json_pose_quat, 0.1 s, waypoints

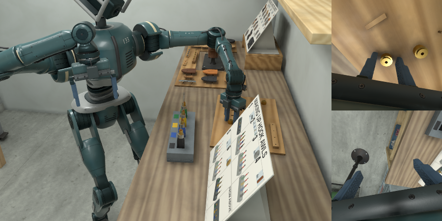R 428 -217 1115, 14 0 -99, 26 97 4, 110. L 472 369 844, 0 0 -100, 100 0 0, 40. Base. Camera 1298 -543 1565, -72 49 -48, 57 82 -2
{"right": {"position": [0.428, -0.217, 1.115], "rotation": [0.071, 0.131, 0.989, 0.009], "gripper": 0.110}, "left": {"position": [0.472, 0.369, 0.844], "rotation": [0.000, 0.707, 0.708, 0.001], "gripper": 0.040}, "base": [0.000, 0.000, 0.000]}

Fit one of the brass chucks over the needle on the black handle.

{"right": {"rotation": [0.068, 0.124, 0.990, 0.011]}, "left": {"position": [0.472, 0.368, 0.844], "rotation": [-0.002, 0.703, 0.712, 0.003], "gripper": 0.013}}
